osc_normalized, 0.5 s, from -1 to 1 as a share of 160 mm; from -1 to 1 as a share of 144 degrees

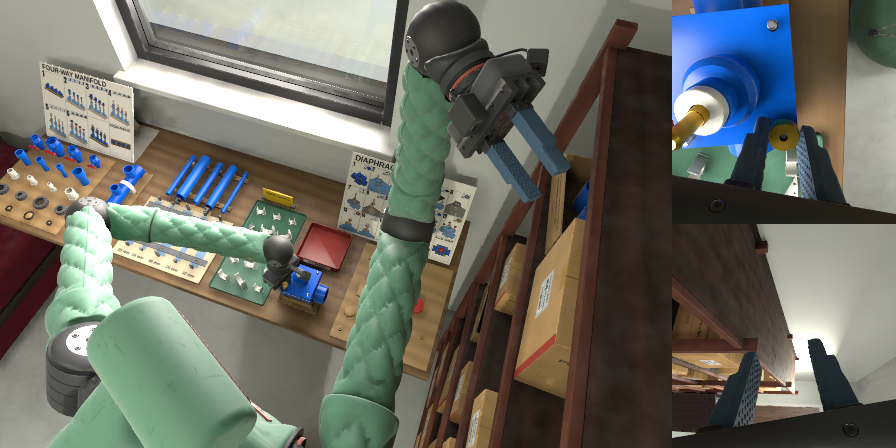R 422 -305 1091, -63 -76 -13, 4 -19 98, 40. L 575 179 115, 0 0 -100, -97 23 0, 24. Base. Camera 46 -250 1482, 49 23 -84, 44 -90 1

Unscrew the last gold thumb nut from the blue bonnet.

[0.000, 0.000, 0.000, 0.000, 0.000, 0.000, 0.26, -0.002, -0.001, 0.000, 0.000, 0.000, 0.000, 0.30, 0.000, 0.000, 0.000]
